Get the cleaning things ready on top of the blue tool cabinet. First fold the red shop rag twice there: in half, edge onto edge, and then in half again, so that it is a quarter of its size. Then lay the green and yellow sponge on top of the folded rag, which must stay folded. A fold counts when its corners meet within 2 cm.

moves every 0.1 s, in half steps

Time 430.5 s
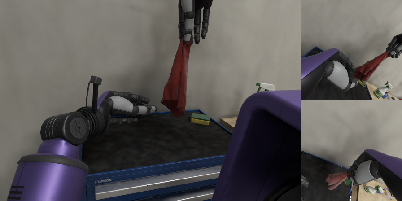C519 R536505460501599486495514599000t526573718i537594721m507589720r478588713l452591691e645472394 L498568421587517547547501412036t526450718i537387719m507387719r478386713l452383691e455634260

L505506513509472501500
L506508517511466500500
L508508521511464500500e594572536
L508506523511466500500e612576551
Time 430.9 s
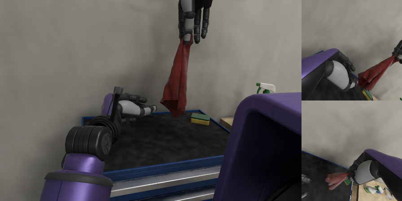C519 R536505460501599486495514599000t526573718i537594721m507589720r478588713l452591691e644472394 L497569426575515565564506424036t526450718i537387719m507387719r478386713l452383691e469645260

L509506524511466500500e613568553
R503498497501500502500 L509508524511466500500e597552543
L509508524511466500500e586542537
R502500495 L509508524511468500500e587536539
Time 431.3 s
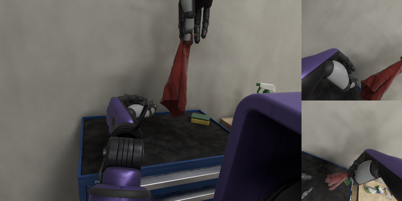C519 R536505460501599486495514599000t526573718i537594721m507589720r478588713l452591691e645472394 L497571433552510585584512447036t526450718i537387719m507387719r478386713l452383691e491657267

L511508524511468500500e592532541
L511508526511468500500e597528545
L511506524510472498500e589522544
L509506520508476499500e570514540
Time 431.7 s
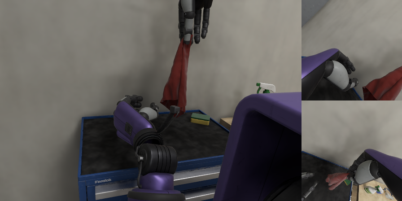C519 R536505460501599486495514599000t526573718i537594721m507589720r478588713l452591691e645472394 L496572439530503595594517470036t526450718i537387719m507387719r478386713l452383691e513664273

L507506514506482500500e548508533
L506504511504488499500e531502527
hold
hold
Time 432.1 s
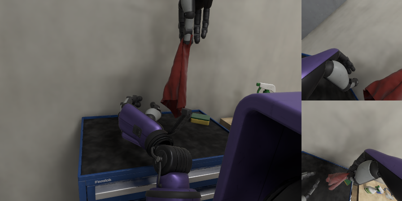C519 R536505460501599486495514599000t526573718i537594721m507589720r478588713l452591691e645472394 L497573442519500598597517482036t526450718i537387719m507387719r478386713l452383691e522666276

L502500499500502500500
L502498499
hold
hold
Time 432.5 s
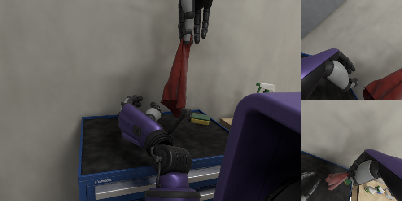C519 R536505460501599486495514599000t526573718i537594721m507589720r478588713l452591691e645472395 L497573442519500598597517481036t526450718i537387719m507387719r478386713l452383691e521665276

hold
hold
hold
hold
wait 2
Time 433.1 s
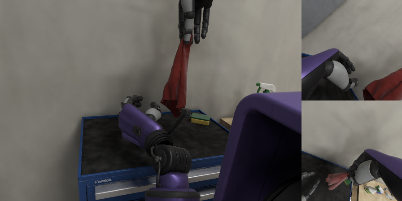C519 R536505460501599486495514599000t526573718i537594721m507589720r478588713l452591691e645472395 L497573442520500598597517481036t526450718i537387719m507387719r478386713l452383691e521665276

hold
hold
hold
hold
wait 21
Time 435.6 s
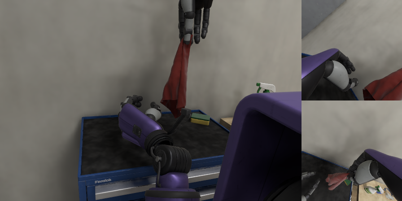C519 R536505460501599486495514599000t526573718i537594721m507589721r478588713l452591691e645472395 L497573442520500598597517481036t526450718i537387719m507387719r478386713l452383691e521665276

hold
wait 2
L502494499498508501500t500501500i500498500m500498500r500499500l500498500
L503490501494518500500
L499486503492526501500e375470507
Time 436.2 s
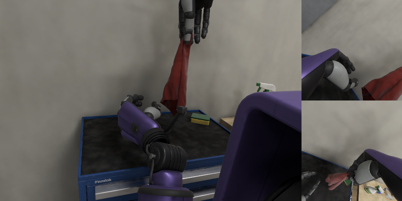C519 R536505460500599487495513599000t526573718i537594721m507589721r478588713l452591691e645472395 L498572443528502596595516472039t526450718i537385719m507385719r478385713l452381691e513664276

L499482504491532503500e370460507
L501482504489534504500e370452507
L501478502489534504500e376446511
L501482504489534504500e386444514
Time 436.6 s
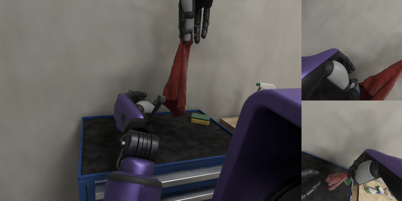C519 R536505460500599487495513599000t526573718i537594721m507589721r478588713l452591691e646472395 L500570444551510585584515448039t526451718i537385719m507385719r478385713l452381691e487655275

L500480506491532503500e396440519
L500480506491532503500e403436520
L501480504489532504500e398426518
L499480504489532504500
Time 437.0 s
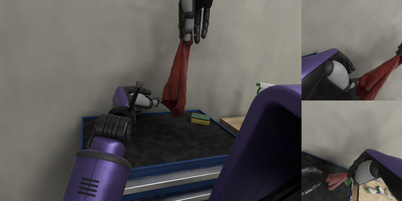C519 R536505460500599487495513599000t526573718i537594721m507589721r478588713l452591691e646472395 L503567446571516568567511427039t526451718i537385719m507385719r478385713l452381691e464641276

R502500495499500498500 L500480506491530503500
L501482508491530503500
L501482508490530502500
L498480507488530502500
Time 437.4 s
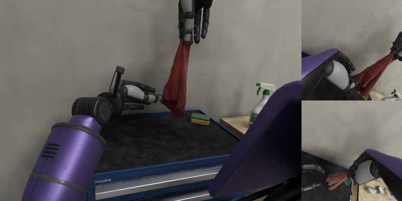C519 R536505460501599486495514599000t526573718i537594721m507589721r478588713l452591691e645472394 L505564447586522546546505411039t526451718i537385719m507385719r478385713l452381691e445621279

L501482508489528504500
L503482508491526503500
L507486508492522503500
L522494509496510501500
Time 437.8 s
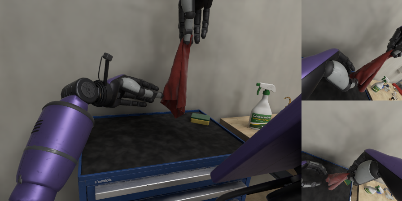C519 R536505460501599486495514599000t526573718i537594721m507589721r478588713l452591691e645472394 L507562448593525525526500403039t526451718i537385719m507385719r478385713l452381691e441612292

L538504510
R504498494 L543508508
L540506505
L532506505
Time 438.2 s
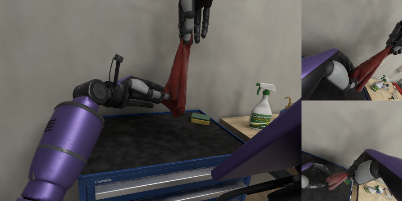C519 R536505460501599486495514599000t526573718i537594721m507589721r478588713l452591691e645472394 L515564450593526526527500404039t526451718i537385719m507385719r478385713l452381691e442613295

L523504504
L513502502
hold
hold
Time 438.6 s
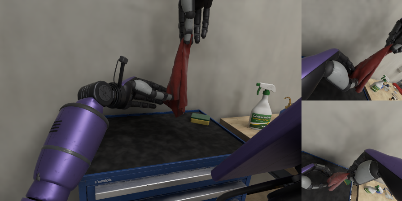C519 R536505460501599486495514599000t526573718i537594721m507589721r478588713l452591691e645472394 L517564451593526527528500404039t526451718i537385719m507385719r478385713l452381691e443614296

hold
hold
hold
hold
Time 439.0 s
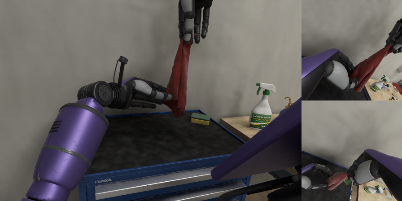C519 R536505460501599486495514599000t526573718i537594721m507589721r478588713l452591691e645472394 L517564451593526527528500404039t526451718i537385719m507385719r478385713l452381691e443614296

hold
hold
hold
hold
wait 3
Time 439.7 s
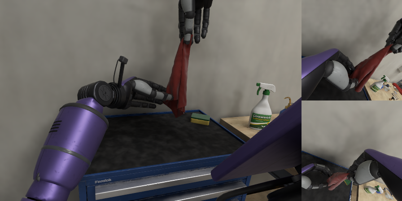C519 R536505460501599486495514599000t526573718i537594721m507589721r478588713l452591691e645472394 L517564451593526527528500404039t526451718i537385719m507385719r478385713l452381691e443614296

hold
hold
hold
hold
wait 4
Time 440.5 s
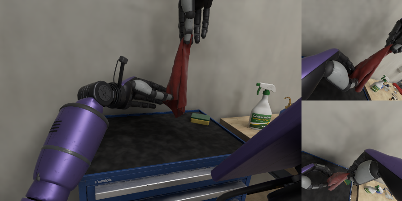C519 R536505460501599486495514599000t526573718i537594721m507589721r478588713l452591691e645472394 L517564451593526527528500404039t526451718i537385719m507385719r478385713l452381691e443614296

hold
hold
hold
hold
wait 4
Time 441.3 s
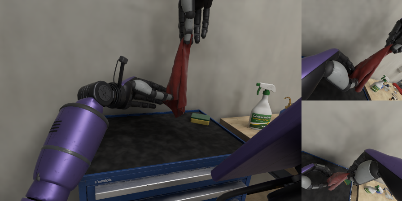C519 R536505460501599486495514599000t526573718i537594721m507589721r478588713l452591691e645472394 L517564451593526527528500404039t526451718i537385719m507385719r478385713l452381691e443614296

hold
hold
hold
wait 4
Lt500499500i500501500m500501500r500501500l500501500
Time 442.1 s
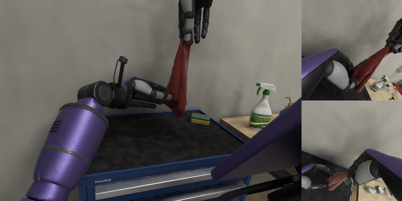C519 R536505460501599486495514599000t526573718i537594721m507589721r478588713l452591691e645472394 L517564451593526527528500404039t526451718i537385719m507385719r478385713l452381691e443614296

L503498497t500495500i500505500m500505500r500505500l500505500
L506496498
L508496499t500496500i500505500m500505500r500505500l500505500
L509496501t500496500i500505500m500505500r500505500l500505500
